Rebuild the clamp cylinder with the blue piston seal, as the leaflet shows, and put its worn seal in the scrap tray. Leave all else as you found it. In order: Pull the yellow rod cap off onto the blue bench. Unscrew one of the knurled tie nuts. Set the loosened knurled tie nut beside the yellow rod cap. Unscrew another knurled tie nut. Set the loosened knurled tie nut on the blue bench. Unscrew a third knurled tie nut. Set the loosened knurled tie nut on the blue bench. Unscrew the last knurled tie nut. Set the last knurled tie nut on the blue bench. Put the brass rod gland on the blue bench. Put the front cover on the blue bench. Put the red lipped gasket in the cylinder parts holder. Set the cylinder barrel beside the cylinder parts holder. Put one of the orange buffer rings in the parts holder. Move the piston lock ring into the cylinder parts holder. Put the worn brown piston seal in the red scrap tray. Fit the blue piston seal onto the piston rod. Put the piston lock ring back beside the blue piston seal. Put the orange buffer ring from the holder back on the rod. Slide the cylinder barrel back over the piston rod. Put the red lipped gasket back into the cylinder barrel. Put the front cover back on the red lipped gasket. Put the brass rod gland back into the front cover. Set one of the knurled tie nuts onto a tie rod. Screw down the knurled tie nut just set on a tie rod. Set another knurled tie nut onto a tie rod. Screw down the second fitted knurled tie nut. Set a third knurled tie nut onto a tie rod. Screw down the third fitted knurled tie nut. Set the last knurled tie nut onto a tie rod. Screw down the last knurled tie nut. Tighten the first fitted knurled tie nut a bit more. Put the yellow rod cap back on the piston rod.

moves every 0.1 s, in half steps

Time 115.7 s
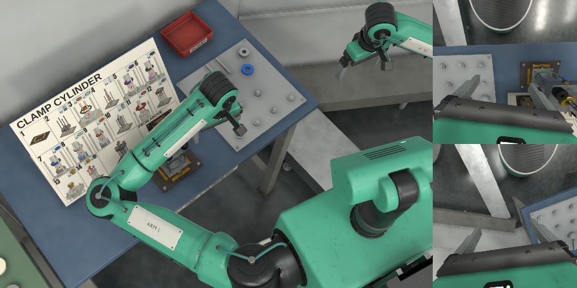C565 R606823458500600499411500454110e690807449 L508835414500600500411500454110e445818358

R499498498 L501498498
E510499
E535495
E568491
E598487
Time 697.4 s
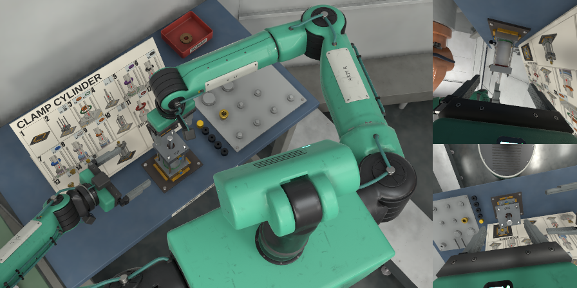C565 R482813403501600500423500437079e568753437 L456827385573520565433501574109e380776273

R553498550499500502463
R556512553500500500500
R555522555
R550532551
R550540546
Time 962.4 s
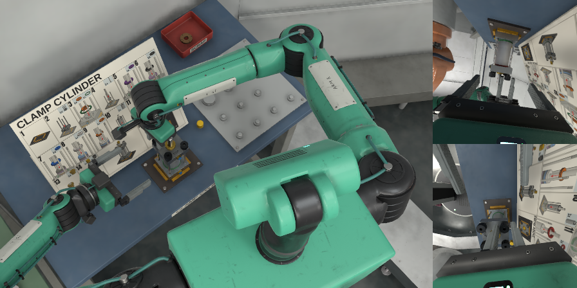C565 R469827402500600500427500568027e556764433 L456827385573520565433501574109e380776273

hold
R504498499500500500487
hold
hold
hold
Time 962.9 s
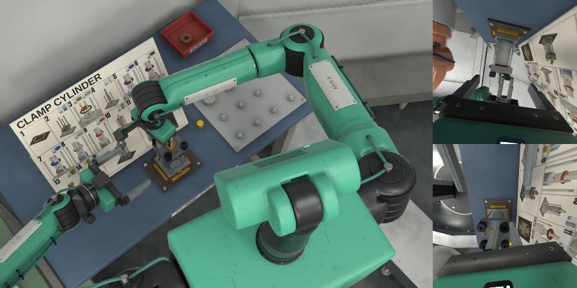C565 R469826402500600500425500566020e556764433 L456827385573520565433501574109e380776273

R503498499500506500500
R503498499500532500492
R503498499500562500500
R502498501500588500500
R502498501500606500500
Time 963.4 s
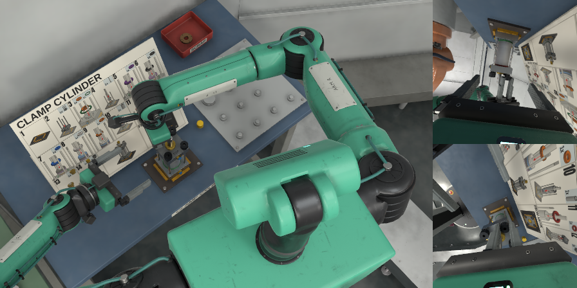C565 R469827402500600500466500594020e557767432 L456827385573520565433501574109e380776273

R502498501500614500500
R502498501502614501500
R503500499502614501500
R503500499502614501500
R503500499500612500500
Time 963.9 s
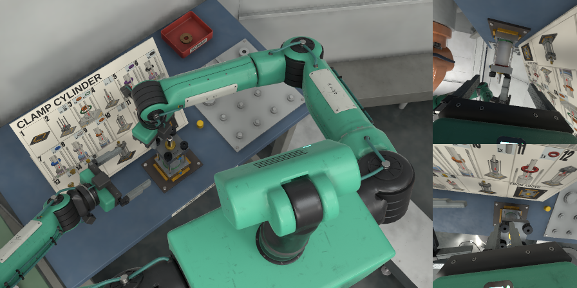C565 R469827402500600500564500577020e558773430 L456827385573520565433501574109e380776273

R503500499500600500500
R503500499502562501500e499524491
R503500499500524500500
R503500499500504500500
hold
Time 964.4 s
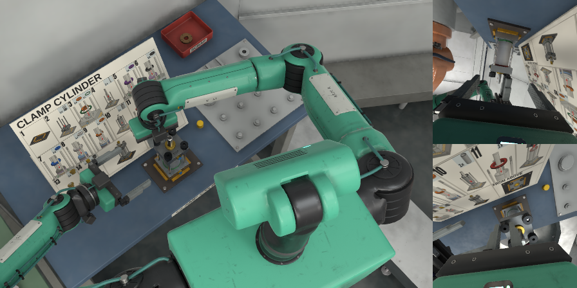C565 R469827402500600501588500547020e558778429 L456827385573520565433501574109e380776273

R503500499500498500514
R503500499500500500507
hold
hold
R503498499500494500500
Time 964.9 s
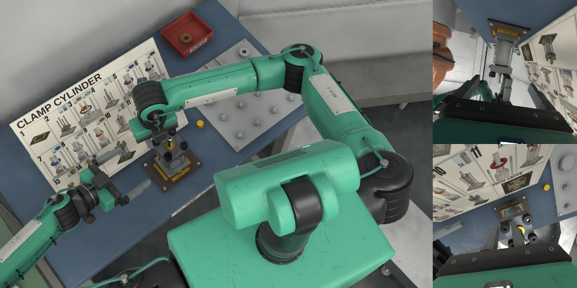C565 R469827402500600500588499547027e558778429 L456827385573520565433501574109e380776273

R503496499500468500500
R503496499500438500500
R503498499500410500500
R503498499500394500500
R503496499499388502500
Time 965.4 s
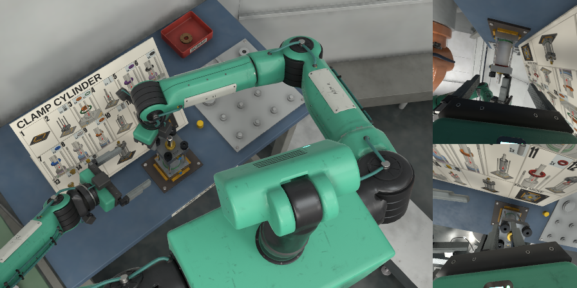C565 R469827402500600501536499593027e557773430 L456827385573520565433501574109e380776273

R503496499499386502500
R504498499500386500500
R502498501500386500500
R503500499500390500500
R503498499500400500500
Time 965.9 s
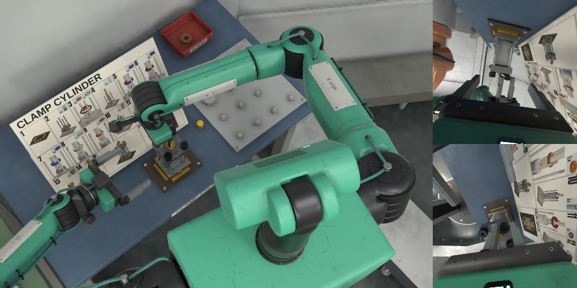C565 R469827402500600500439499579027e557766432 L456827385573520565433501574109e380776273

R504498499498436499500
hold
hold
R503498499500500500490
hold
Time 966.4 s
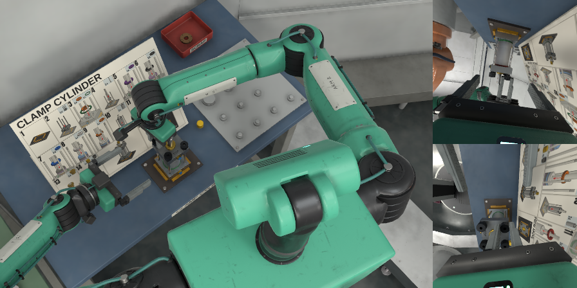C565 R469827402500600499425500566020e556765433 L456827385573520565433501574109e380776273

R503498499502506501500
R503498499502532501500
R503498499500562500496
R503498499499588502500
R503498499499606502500
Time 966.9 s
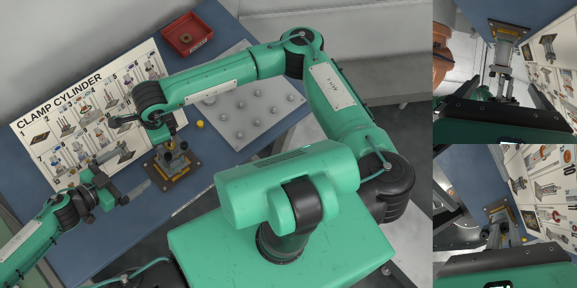C565 R469827402500600500466500594020e557767432 L456827385573520565433501574109e380776273

R503496499500614500500
R503496499500614500500
R503498499502614501500
R503498499502614501500
R503498499500612500500
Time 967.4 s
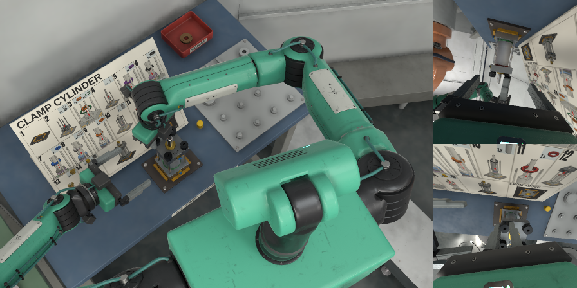C565 R469827402500600501565499576020e558773430 L456827385573520565433501574109e380776273

R503498499500600500514
R503498499500562500507
hold
R503498499500504500500
R503498499500496500500
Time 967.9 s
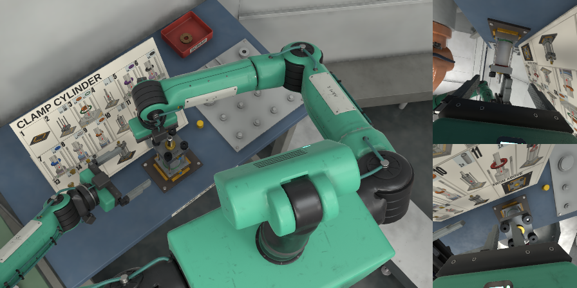C565 R469826402500600501588499547027e558777429 L456827385573520565433501574109e380776273

R503500499500468500500
R503500499500438500500
R502498501500410500500
R504498501499394502500
R504500501500386500500
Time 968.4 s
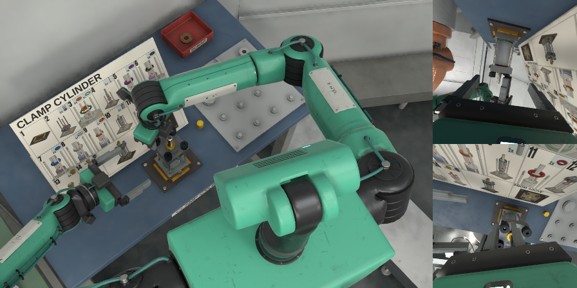C565 R469827402500600500536500593027e557772431 L456827385573520565433501574109e380776273

R503498499500386500500
R501498498500386500500
R503498499499386502500
R503498499499390502500
R504498499500400500500
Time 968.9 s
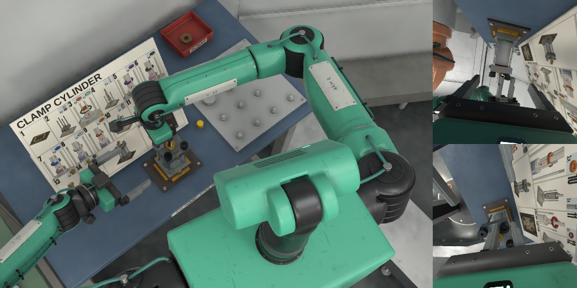C565 R469827402499600500439499579027e557766433 L456827385573520565433501574109e380776273

R503498499498436499500
R503498499
R503498499500498500500
R503498499502500501490
hold
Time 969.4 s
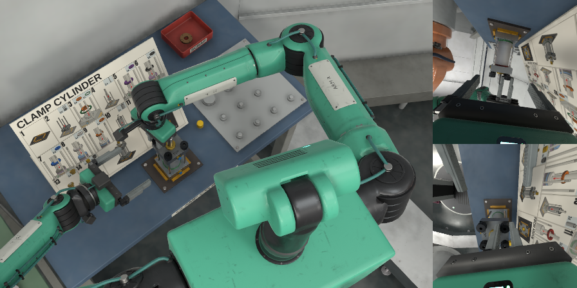C565 R469827402500600500425500566020e556764433 L456827385573520565433501574109e380776273

hold
R502498501
R502498501500506500496
R502498501500532500500
R502498501500562500500
R502498501500590500500
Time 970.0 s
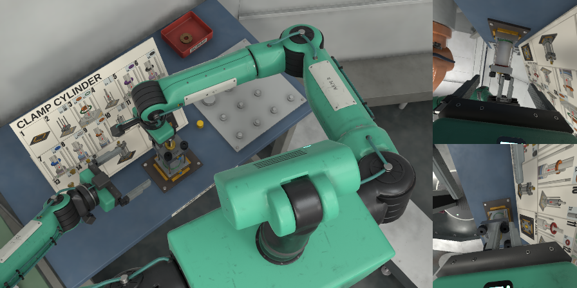C565 R469827402500600500442500581020e557765433 L456827385573520565433501574109e380776273

R503498499500606500500
R503498499502612501500
R502498501502614501500
R502498501502616501500e501534490
R500498500502614501500
